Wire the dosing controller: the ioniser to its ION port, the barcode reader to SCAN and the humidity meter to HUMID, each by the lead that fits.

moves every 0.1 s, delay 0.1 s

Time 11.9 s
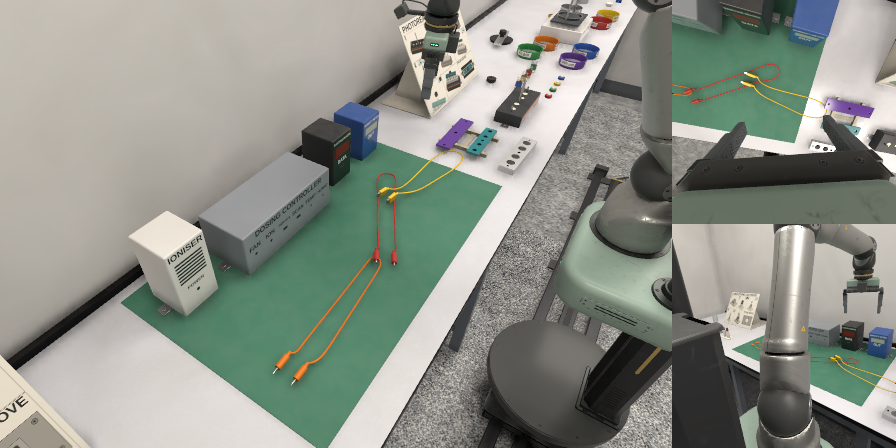C543 R559612488498600503531498595110e632542432

hold
B500504500
B500514500
B500529500
B500542500
B500551500
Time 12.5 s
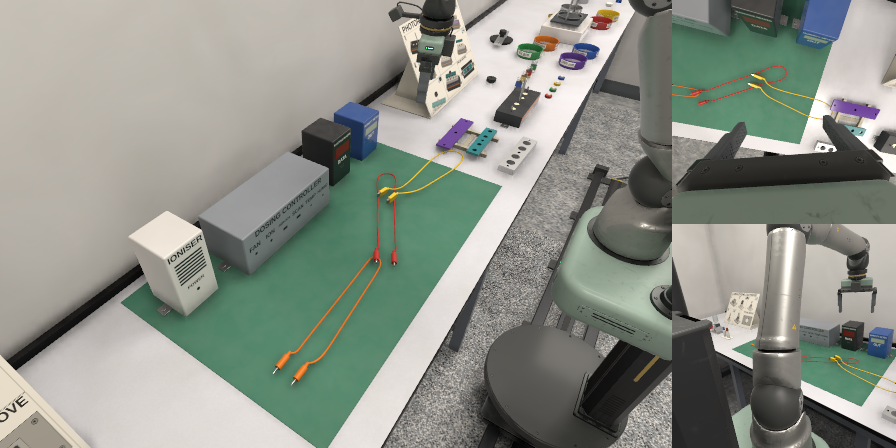C543 R554612482498600503531498595110e628542427

B500557500
B500559499
B500558499
B500552500
B500544500
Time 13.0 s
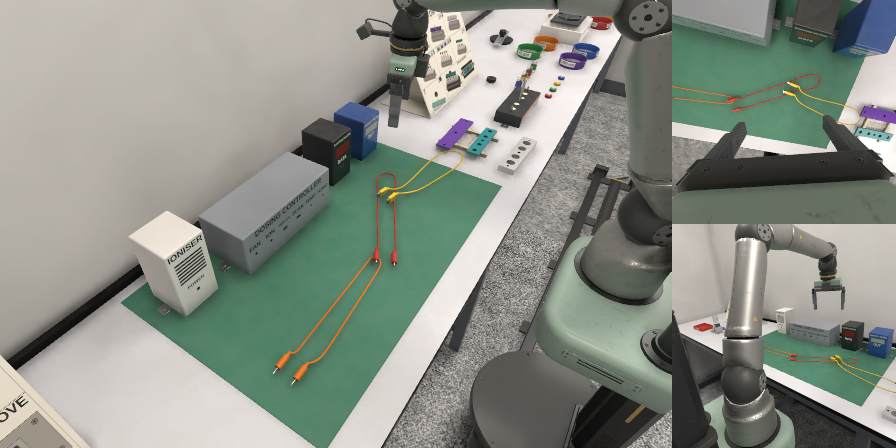C543 R536612456498600503531498595110e610542402

B500533500
B500519500
B500506500
hold
hold
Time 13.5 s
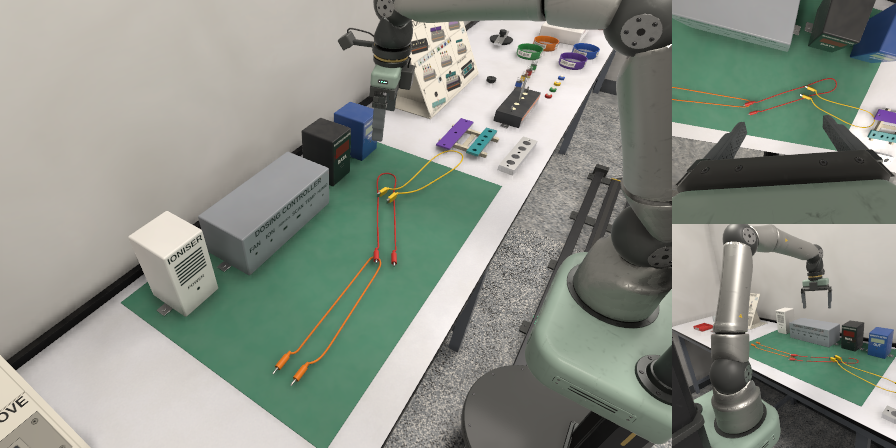C543 R529612446498600503531498595110e601542390

hold
hold
R502504506500495502500
R505509513501488504460
R508515521501481507460
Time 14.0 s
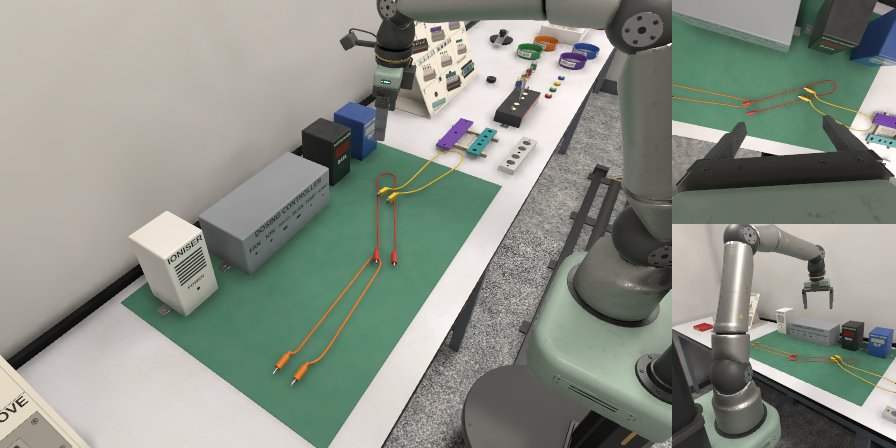C543 R530613448496600503526498597110e602542390

R510519526500475509460
R512523532499470511460
R514525535498466513462
R516527536496464513500
R516526535495464512500
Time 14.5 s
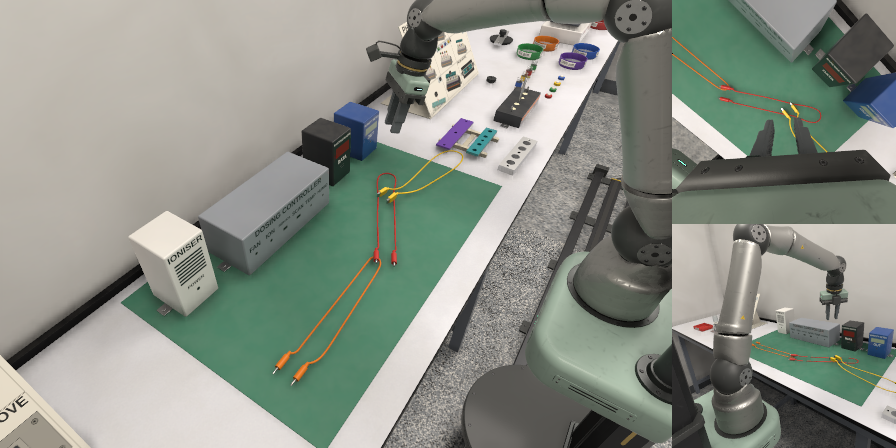C543 R535624462479598496479499598027e606542399

R514523530494468510500
R512519524494474508500
R509514518496481506500
R507509512497487504500
R504505505498493502500
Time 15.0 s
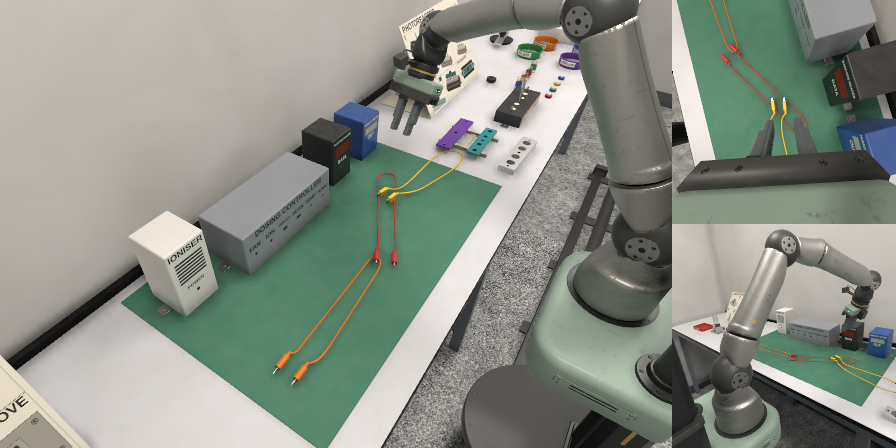C543 R543636478470591471429500571027e602550419

R501502502
hold
hold
hold
R500505499e497505497
R500512500e497513497
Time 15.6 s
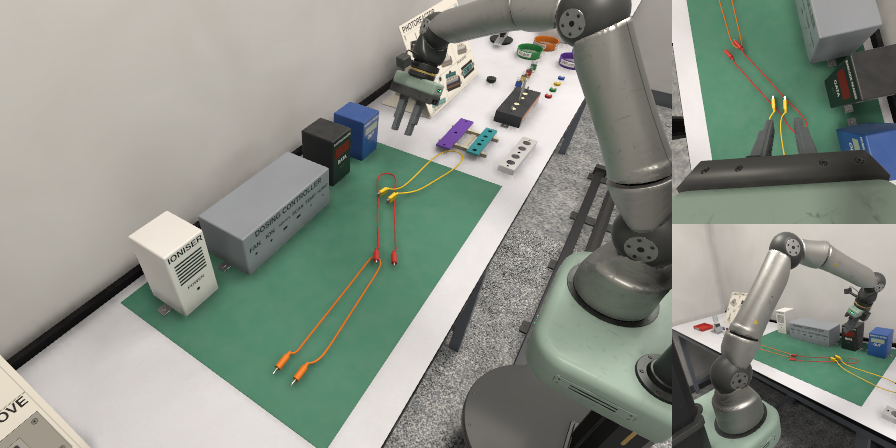C543 R544637479471590469427500568027e602552422

R499520500e499519499
R500524500e500521501
R500525500e500521501
R500523500e499521501
R500520500e500520500
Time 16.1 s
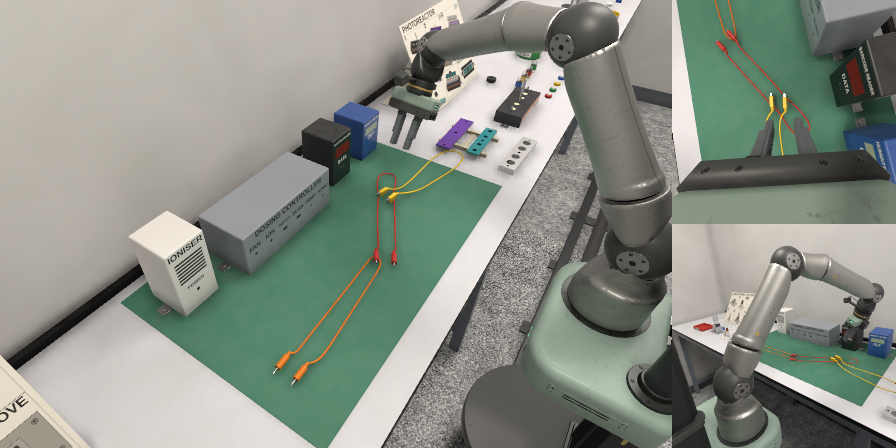C543 R544648479471590469427500568027e601562422

R500518500e500520499
R500515500e501519499
R500509500e501514499
hold
hold
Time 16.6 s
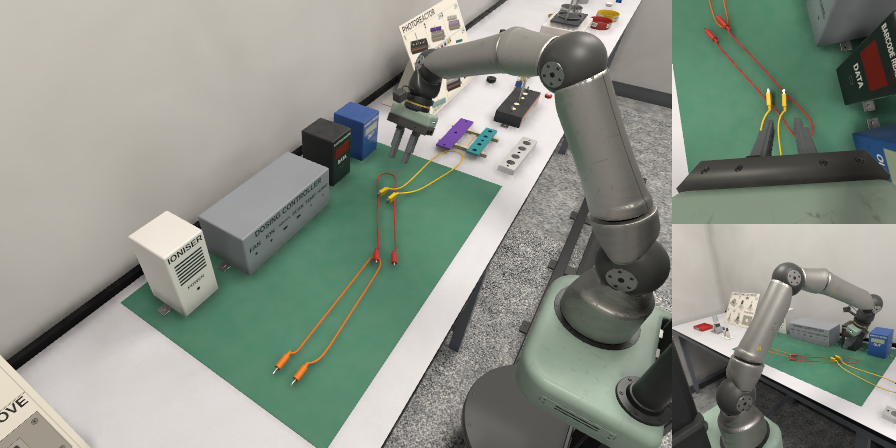C543 R544657479471590469427500568027e601572422

hold
hold
R499502499500500500491
R496509495
R491518491500501499500
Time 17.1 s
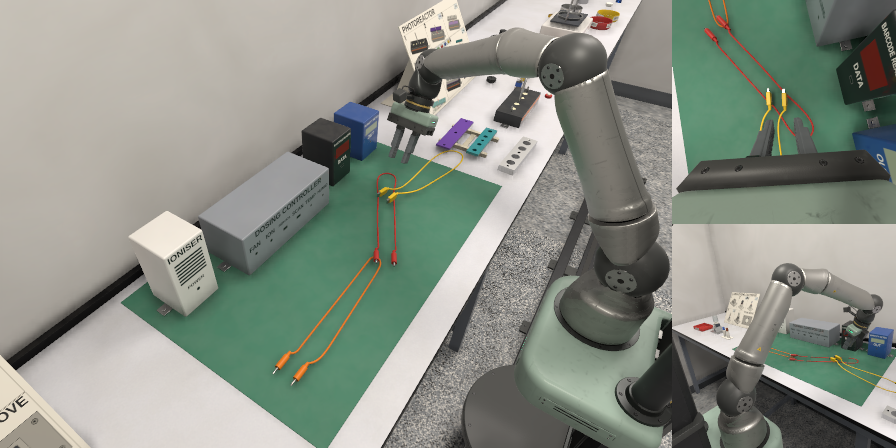C543 R544657478471590469427500568022e601572422

R488523489500502499500
R488525488
R488526488501501500500
R488526488
R491520491500501500500
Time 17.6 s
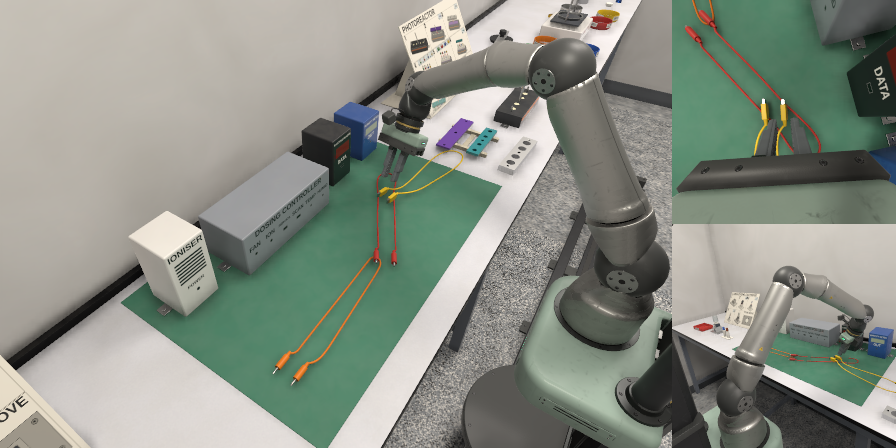C543 R538669473471591470428500570018e597574422

R496514495
hold
hold
R500500500
R500500500500500500481
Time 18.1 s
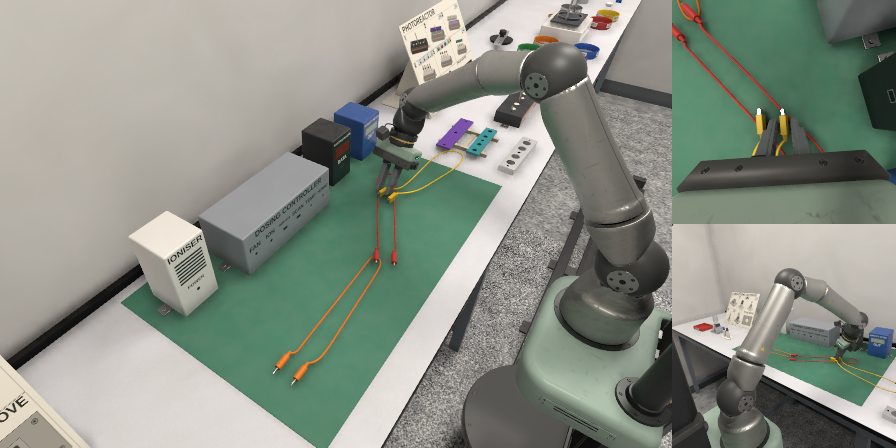C543 R535675470471591470429500570018e595576422

hold
R500500500
hold
hold
hold
R495492499500501500500
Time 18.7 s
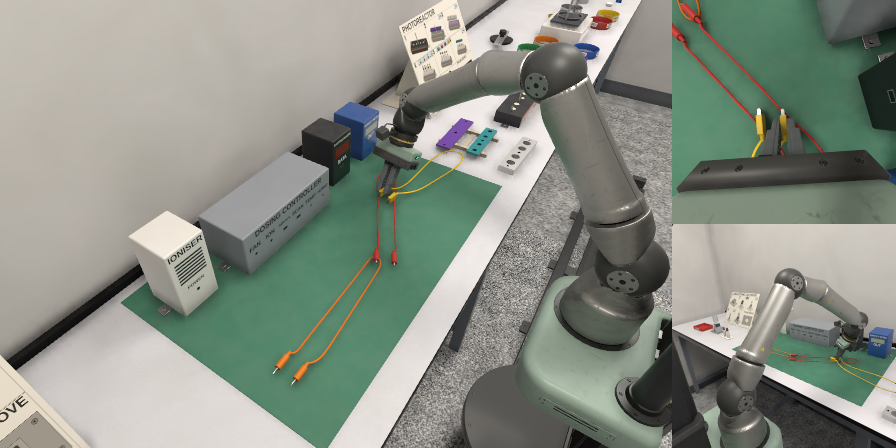C543 R535675470471591470429500570008e595576422

R489484497500502500500
R478487493500505500500
R470496491500507500500
R473506492500506500500
R482511495500504501500
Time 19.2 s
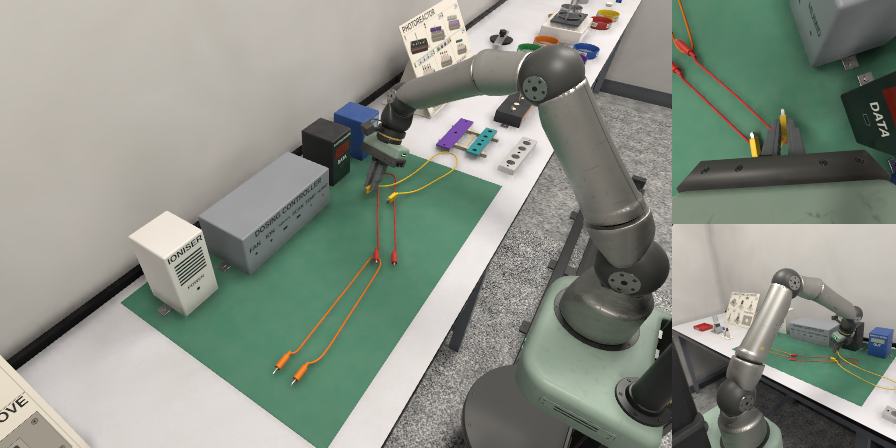C543 R525671467469591472435500576008e592576419

R491511498
R497508499500501500510
R500504500
hold
hold
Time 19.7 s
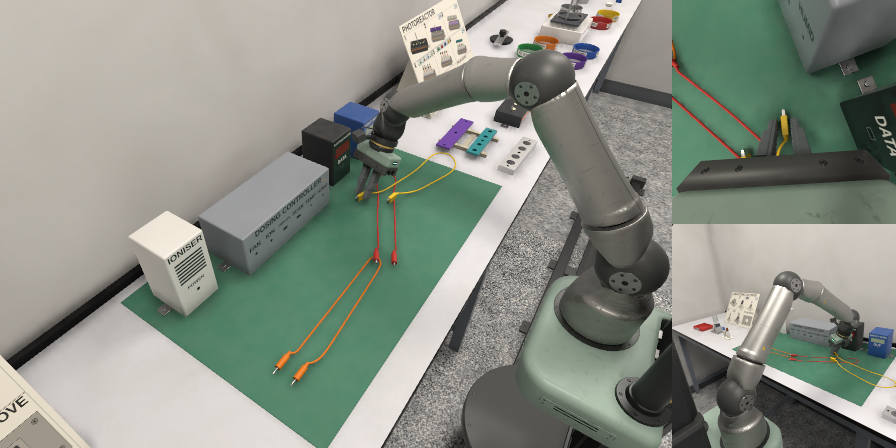C543 R521675466467591473437500578018e590578420

R500499500
R503494502
R505488504500500500510
R507486505
R506487505
R504492504
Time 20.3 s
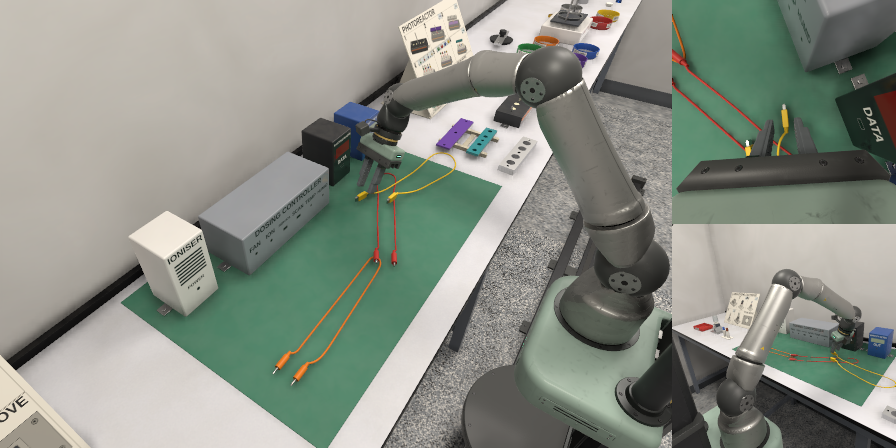C543 R524671468467591474437500578028e592576419

Re498500498
hold
hold
hold
hold
R499500494496499497490
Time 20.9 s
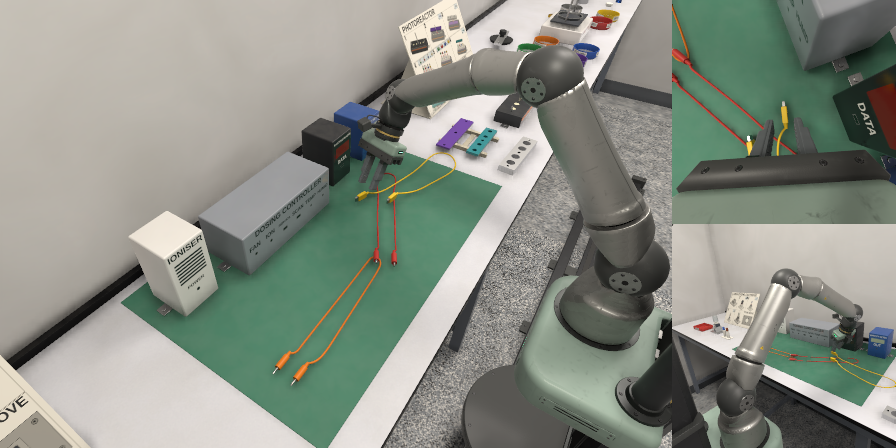C543 R524669469467591473437500578028e592576419

R499501489492498493500
R499504487490498491500
R500505488490499492500
R500508492493499495500
R500509497
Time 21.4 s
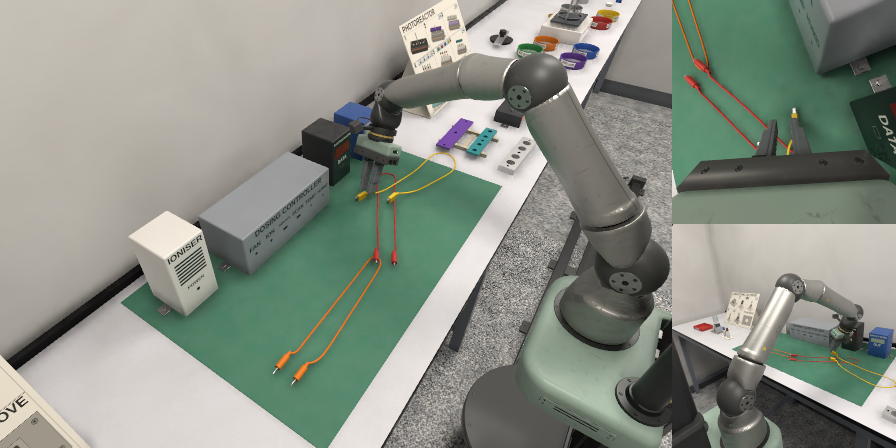C543 R524670464478589460436518575018e587581422

R499506501502500502500
R497504503506500505500
R496504505510500508500
R494505506513500511500
R494507507514500512500
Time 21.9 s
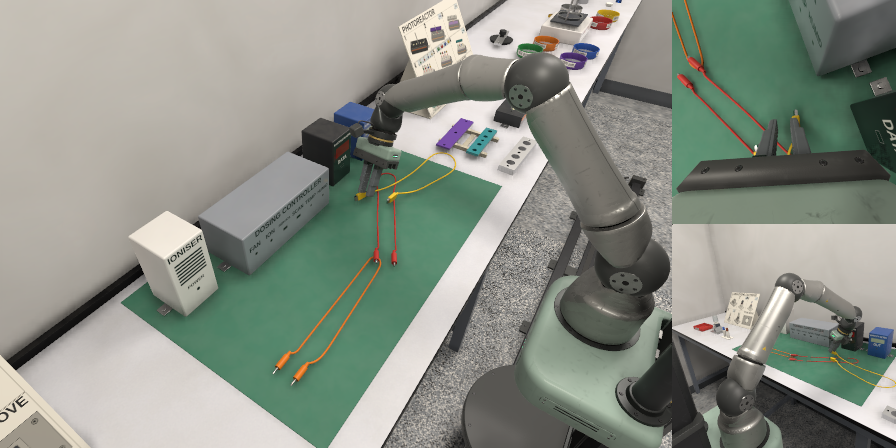C543 R523672464473590466435509575018e589579421

R495508506514501512500
R496507504514502512500
R496505504514503511500
R497502505512503509500
R498501504508503507500
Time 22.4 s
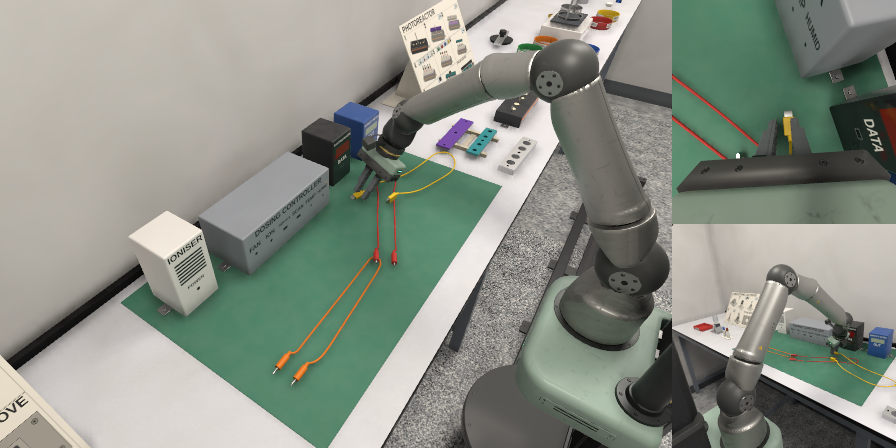C543 R520675467453588491439475575018e596572416

R497501504501502501500
R496500505495502496500
R497501505490502492500e482512502
R498502503487502489500
R498505502485502488500
